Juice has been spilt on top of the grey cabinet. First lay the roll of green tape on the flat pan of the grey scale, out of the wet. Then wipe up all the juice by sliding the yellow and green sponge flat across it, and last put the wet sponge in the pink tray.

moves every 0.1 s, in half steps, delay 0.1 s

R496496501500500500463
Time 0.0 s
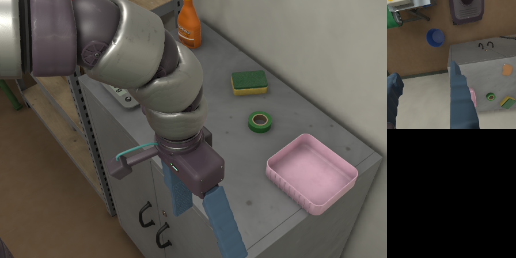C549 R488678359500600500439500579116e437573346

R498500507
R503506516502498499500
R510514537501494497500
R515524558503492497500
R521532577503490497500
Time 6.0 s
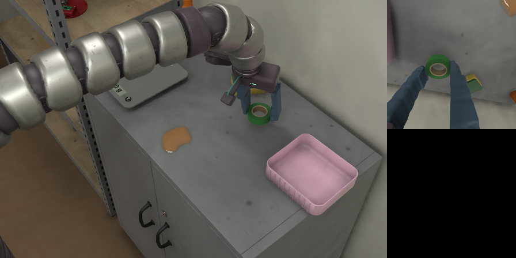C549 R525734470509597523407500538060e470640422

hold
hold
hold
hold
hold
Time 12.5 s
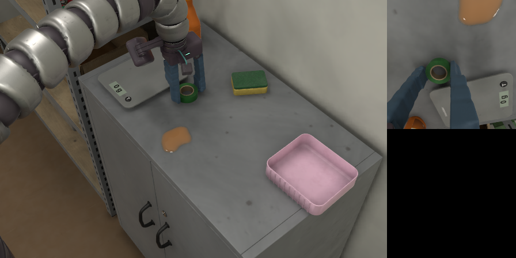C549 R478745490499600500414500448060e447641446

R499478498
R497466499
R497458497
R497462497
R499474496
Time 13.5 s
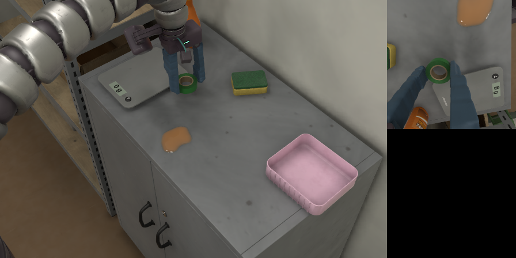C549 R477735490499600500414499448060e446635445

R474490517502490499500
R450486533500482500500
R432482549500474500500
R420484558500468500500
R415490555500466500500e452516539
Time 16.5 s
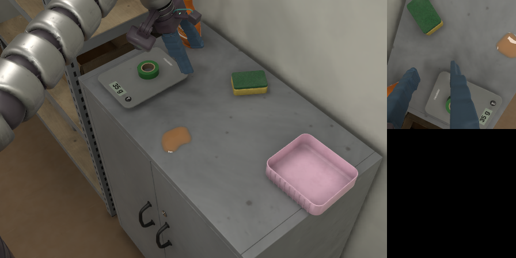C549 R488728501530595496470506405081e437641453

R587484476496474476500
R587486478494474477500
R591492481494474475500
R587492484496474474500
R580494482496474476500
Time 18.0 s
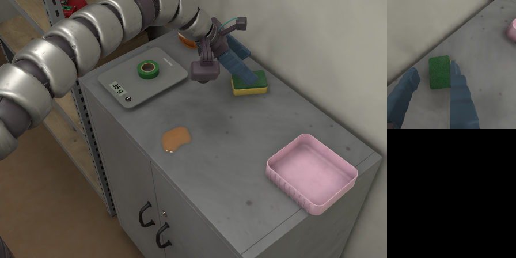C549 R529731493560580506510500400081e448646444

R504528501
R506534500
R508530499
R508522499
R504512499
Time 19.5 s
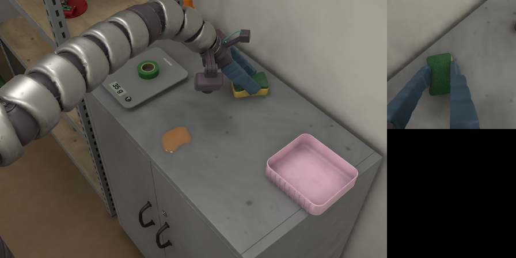C549 R531740493560580505509500400046e451657445

hold
hold
R494490496
R492478494
R487462498
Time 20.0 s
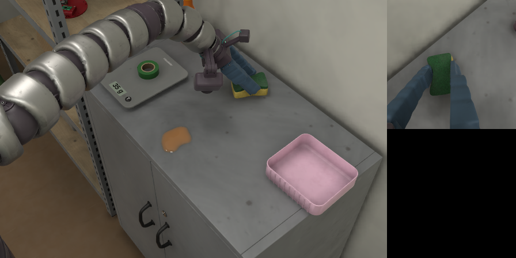C549 R531739493560580505509500400046e450654444

R484454501
R485458501
R491472499
R497486497
R499494498
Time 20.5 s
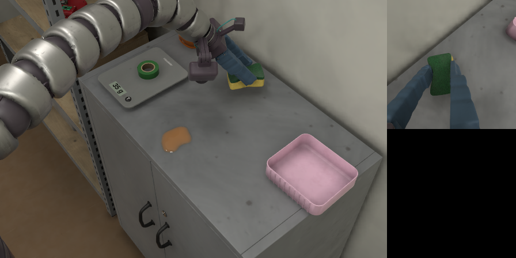C549 R528731493560580505509500400046e448646444

hold
hold
R491496490500506500500
R482496483500510500500
R465498471500518500500
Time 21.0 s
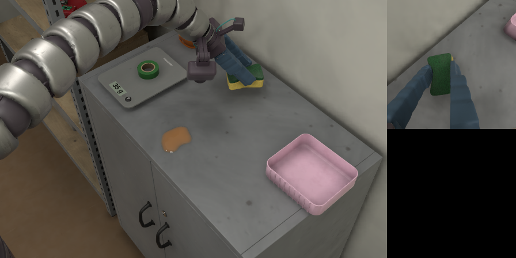C549 R526731492560580503505500400046e446645445

R453500459500528500500
R443498453500534500500
R435502448498538501500
R435500450498538501500
R433498450499538503500
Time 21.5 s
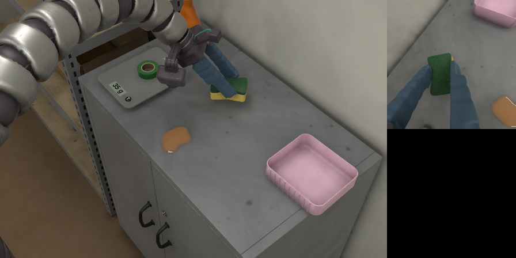C549 R511732479559579486475502403046e436639448

R428500448497538503500
R427504450497538503500
R433506455497540503500
R440506458497538503500
R448510464499530503500
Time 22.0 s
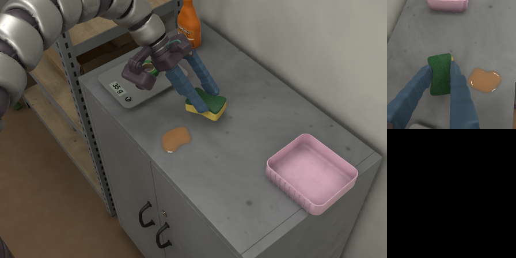C549 R495733467551580469446501416046e429637450

R459516471498520501500
R475524483498512501500
R489528493
R497526497
R499520498
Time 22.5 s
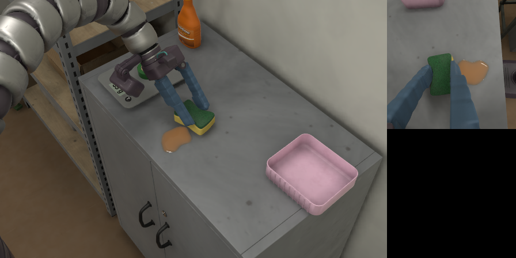C549 R487740462546580461436500423046e427642453

hold
R499502498
hold
hold
R494500489
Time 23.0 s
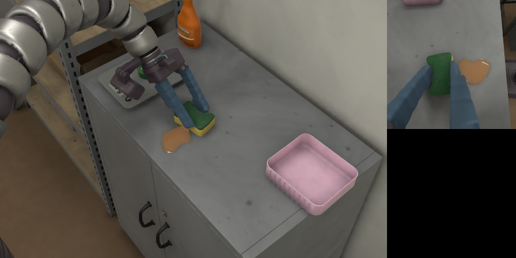C549 R488742463546580461436500423046e427643453

R486498482
R476498472
R467500462
R462498455499500503496
R462498454499502503509
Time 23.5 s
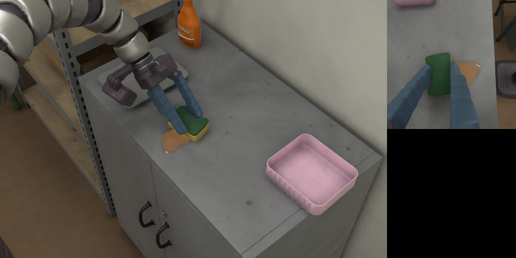C549 R481741455547580463437502423044e420636451

R459500452
R460500454
R461500452
R462500454
R466498452
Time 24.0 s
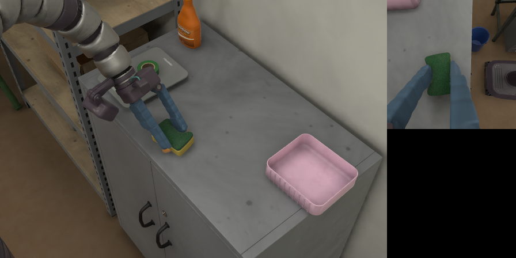C549 R471742443547580463436502423047e410630448

R467498456
R474500466
R484500478
hold
R496500495
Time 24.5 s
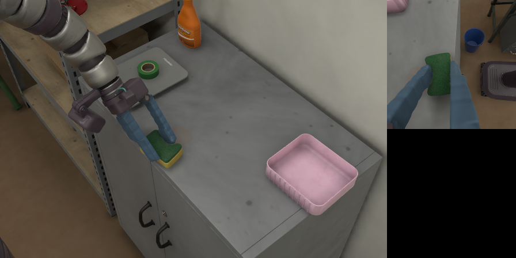C549 R466742436546580462436501424047e404628446

hold
hold
R499488498
R501474497
R517458494498496501500
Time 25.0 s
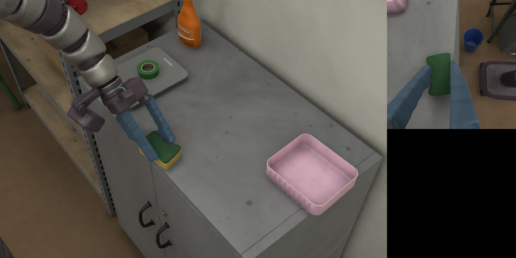C549 R466740436546580461435500424047e405628446

R539448490500492500500
R566452483500488500500
R586462479500486500500
R596472473500484500500
R600480472499484498500
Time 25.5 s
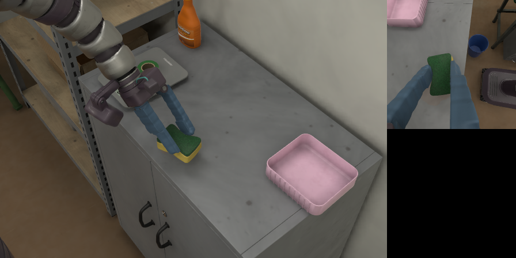C549 R485729431549581467444499417047e417618438

R604484470499482498500
R604484470501478497500
R600482470503478495500
R596484471501478496500
R597486475501478497500
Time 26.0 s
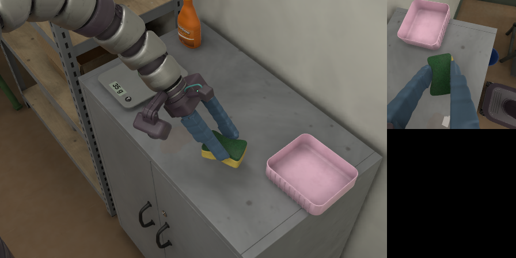C549 R513726424554581476460499408047e436616426

R599488474501478497500
R603488473501478497500
R599488476503478497500
R600488478503480495500
R598492479501482496500
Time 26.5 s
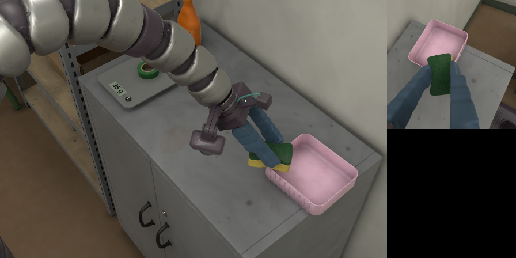C549 R541724417557581487478499402047e458617410

R596500477501480496500
R590506479503480495500
R560530483503486495500
R534544495
R511554503
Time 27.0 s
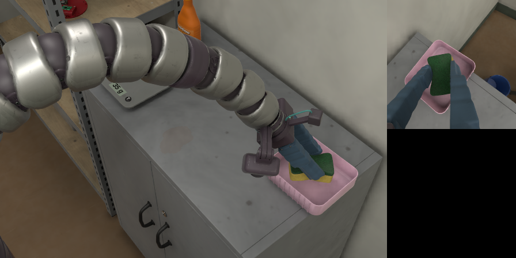C549 R560730412558581494491500400047e472627399

R501554502
R496540501
R496522501
R496508499
hold
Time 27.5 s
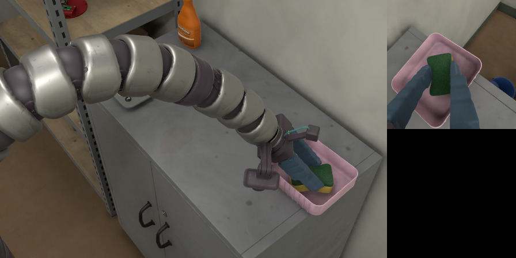C549 R561740412560580495491500400047e474635401

R496502501
hold
R496502501500500500526
hold
hold
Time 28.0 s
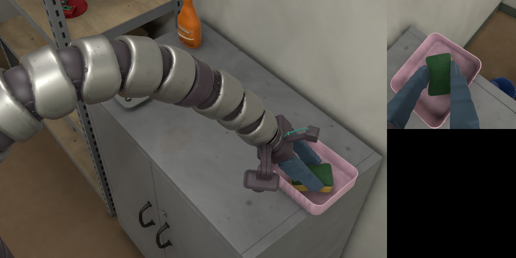C549 R561740412560580495491500400060e474635401

hold
R496494499
R495484497
R496468495
R494440496
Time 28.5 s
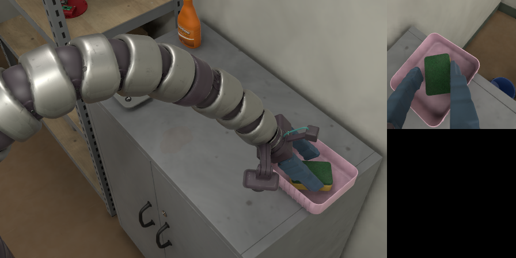C549 R560739412560580495491500400073e474634400

R489416499
R477410506
R466416507
R468436506
R475466502
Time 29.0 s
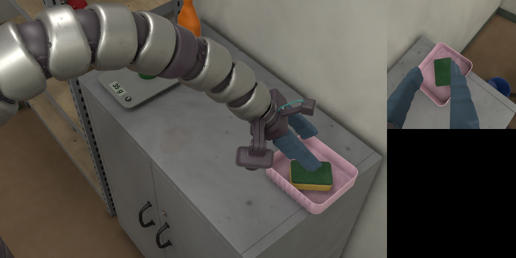C549 R555718413561579496492501400073e467618399

R488482502
hold
hold
R497496499
hold
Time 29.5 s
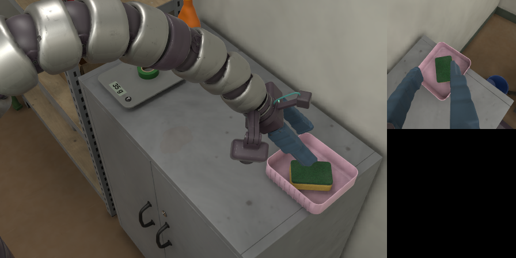C549 R553716413560580495491500400073e464614399

hold
hold
R496496499
hold
hold
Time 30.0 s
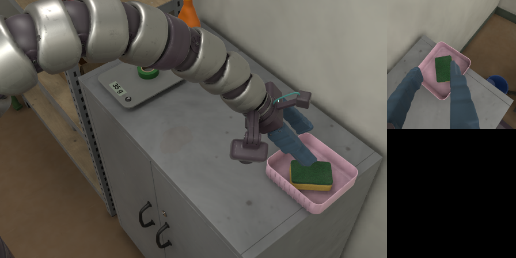C549 R553715413560580495491500400073e464613399

R498496501
hold
hold
hold
hold
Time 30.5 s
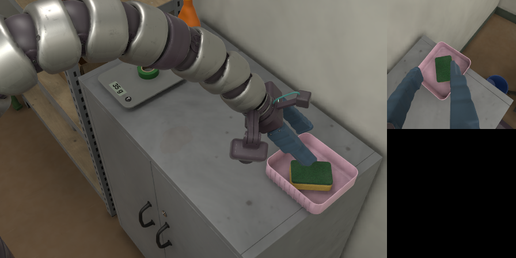C549 R553715413560580495491500400073e464613399

hold
hold
hold
hold
hold
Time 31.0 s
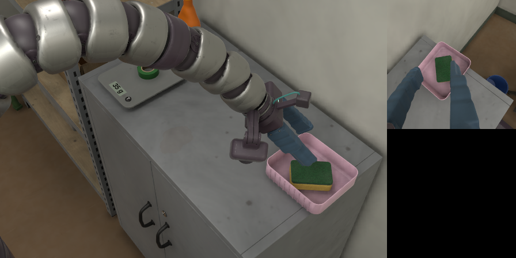C549 R553715413560580495491500400073e464613399

hold
hold
hold
hold
hold
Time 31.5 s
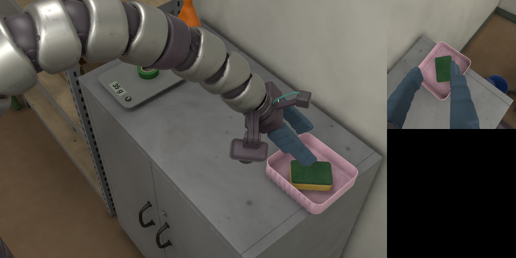C549 R553715413560580495491500400073e464613399

done
